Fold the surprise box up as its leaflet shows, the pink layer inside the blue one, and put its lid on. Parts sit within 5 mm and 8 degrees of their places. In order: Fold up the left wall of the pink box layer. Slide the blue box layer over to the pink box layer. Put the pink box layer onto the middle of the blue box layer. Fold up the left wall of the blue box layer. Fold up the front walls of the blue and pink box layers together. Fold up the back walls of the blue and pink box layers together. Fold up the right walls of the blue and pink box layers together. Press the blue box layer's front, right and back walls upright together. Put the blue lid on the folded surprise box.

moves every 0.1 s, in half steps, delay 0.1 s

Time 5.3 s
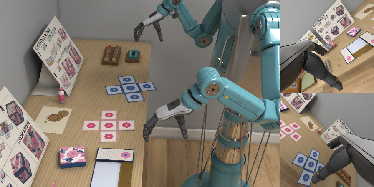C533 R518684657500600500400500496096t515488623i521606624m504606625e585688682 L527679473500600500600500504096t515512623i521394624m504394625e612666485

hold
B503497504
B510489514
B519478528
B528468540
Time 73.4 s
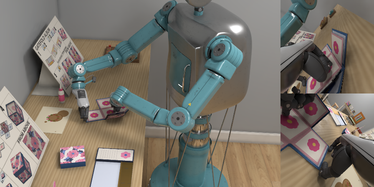C533 R444761604491599493533496406022t515521607i516573608m506544574e490710673 L479757614486598517523520405000t521456580i517452625m506456575e548717543

R509470506
R515462507t504501499 Li499496501
R525458507
R533460509
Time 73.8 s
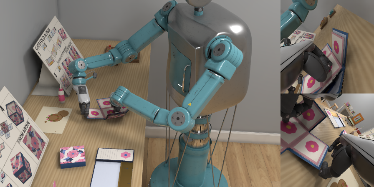C533 R445755604491599493533496406022t515521606i516573608m506544574e490710676 L479757614486598517523520405000t521456580i517451625m506456575e548717543

R520478504503500495500t505500500
R489508494507500485500 Li499496501
R468532485508500479500 Li499495501
R464544485506500479500t504500501
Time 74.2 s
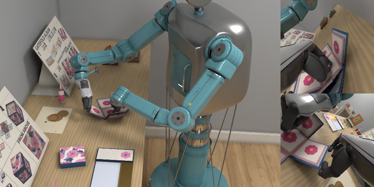C533 R447750605495600495532497405022t516521606i516573608m506544574e489709676 L479757614486598517523520405000t521456580i517452625m506456575e548717543

R473544490506500483500t500500501
R485540495505500487500t498500500
R494530499504500491500t497500500
hold
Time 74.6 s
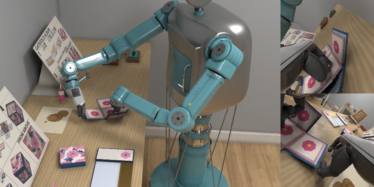C533 R442758603509600499532496405022t519521607i516573608m506544574e484696661 L479757614486598517524520405000t521456580i517451625m506456575e548717543

R500504500
hold
hold
R498502500
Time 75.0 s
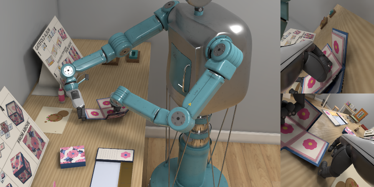C533 R442760603511599500532497405022t517521606i516573608m506544574e484693658 L479757614486598517523520405000t521456580i517452625m506456575e548717543

hold
R500502500500500498500
R509506504
R515506505503502496500
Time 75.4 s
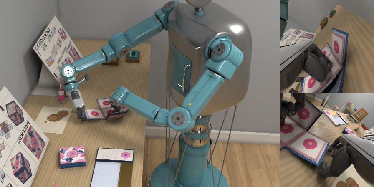C533 R442760603511599500532497405022t517521606i516573608m506544574e484691657 L479757614486598517523520405000t521456580i517451625m506456575e548717543

R516506510503502495500
R511494504501500494500
R505486503501500494500
R507474504504500491500 Li499494501
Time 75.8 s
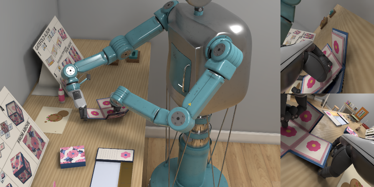C533 R445760604514599501531497405022t517521606i516573608m506544574e485698662 L479757614486598517523520405000t521456580i517451625m506456575e548717543

R517458506505498485500
R533448509507498477500
R546448514510500473500 Li499493501
R554456517510500471500
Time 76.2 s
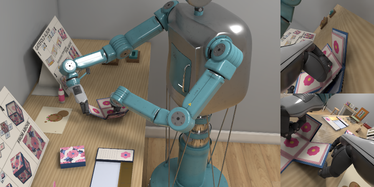C533 R449752606524597505531497405022t517521606i516573608m506544574e484698664 L479757614486598517523520405000t521456580i517451625m506456575e548717543

R555466520508500473500e504524529
R553476519507500477500e503520535 Li499493501
R547488518506500483500e503518537 Li499493501
R540498514502500488500e501518533 Li499492501
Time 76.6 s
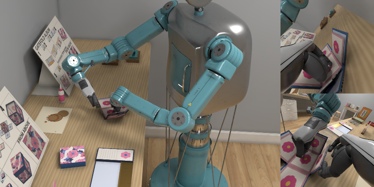C533 R461744610541591511530498405022t516521606i517573608m506544574e485703670 L479757613486598517523520405000t521456580i517451625m506456575e548717543

R528500512502500492500
R511500504500500498500
R483494494497500505500
R466490489498504512500
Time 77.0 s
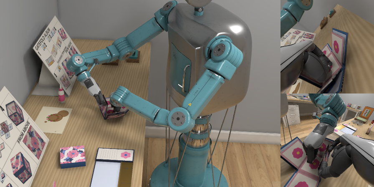C533 R468743612545588512530498405022t516521606i517573608m506544574e486706676 L479757613486598517524520405000t521456580i517451625m506456575e548717543

R463482490501518513500 Li498492501
R468476497505530513500e502506519
R462470506505534513500e501506527
R458472516506536511500 L498512498500500498500i498492501
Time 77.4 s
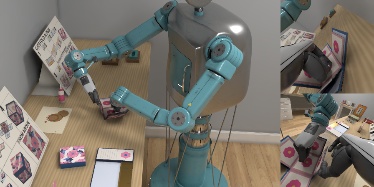C533 R461740610539592508519501402022t517521606i517573608m506544574e485704677 L479757613486598517523520405000t521456580i517450625m506456575e548717543

R459482530506536511500 L498512498503500496500
R466494546505534513500 L498512498503500496500
R473500552505534513500 L498512498503500496500i498492501
R479504553506536511500 L498512498505500495500
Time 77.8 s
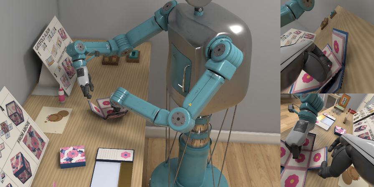C533 R453736616532595503494505400022t517521606i517573608m506544574e486706686 L479757613487597519524522405000t521456580i517450625m506456575e548717543

R485508554506536511500 L498512498505500495500
R489510555508534512500 L498510498505500495500
R491512555508534512500 L498510498505500495500
R495516556506534511500 L498510500505498495500
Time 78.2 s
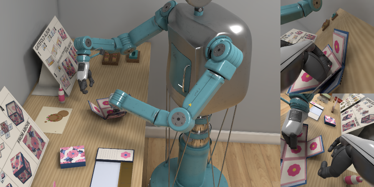C533 R449737627523597500468508406022t517521606i517573608m506544574e490710699 L479757613490597524524526406000t521456580i517449625m506456575e548717543

R503520556506534511500
R516522552506534511500 L500510500i499493501
R527524546508534512500
R535524540508534512500
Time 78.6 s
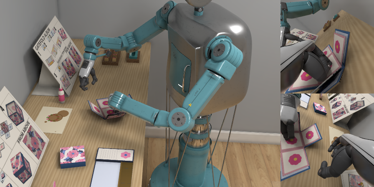C533 R449741638515599500444508417022t517521606i517573608m506544574e498713711 L479757613492596527525528407000t521456580i517449625m506456575e548717544

R540524533508534512500 Li499494501
R541528527506534511500 Li499494501
R540534523506534511500
R535542519506534511500
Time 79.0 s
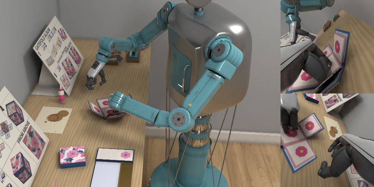C533 R457746645506600502425506434022t517521606i517573608m506544574e509717720 L479757613492596527525528407000t521456580i517449626m506456575e548717544

R528548514508534512500 Li499495501
R518550510507536514500
R513542505507536514500
R508530502506530511500
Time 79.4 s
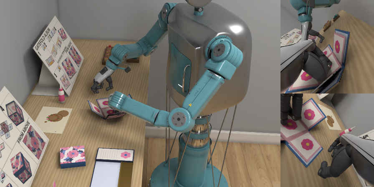C533 R463755649498600506410501456022t517521606i517573608m506544574e519723720 L479757613492596527525528407000t521456580i517449625m506456575e548717544

hold
Li499496501
hold
Li499496500
R500502500 Li499497500
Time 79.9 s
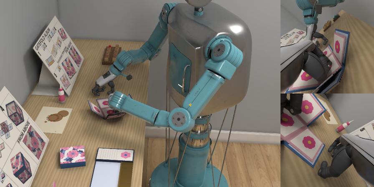C533 R464759649494599509405497468022t517521606i517573608m506544574e524726716 L479757613492596527525528407000t521456580i517449626m506456575e548717544

R500510500
R502520498 L500512500i500498500
R504518493
R505510487
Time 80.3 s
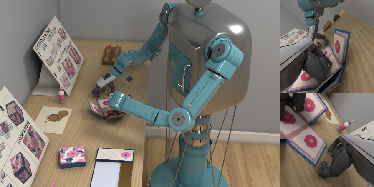C533 R464761649494599509405497468022t517521606i517573608m506544574e524727716 L479757613492596527525528407000t521456580i517450625m506456575e548717544

R506504483 Li499497500
R508504483
R505502487 Li499496500
R504500491500500500500
